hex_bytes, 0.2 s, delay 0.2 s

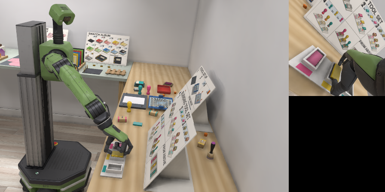R -52 651 875, 0 98 -21, 100 -1 -6, 31, tips 15 15 111, 16 78 111, 6 44 65, -10 42 57. Base. Camera 675, 4 39 92, 100 -10 0

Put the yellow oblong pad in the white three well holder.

800800800800800800A0C8087F2806800800800800800800800800800800800800
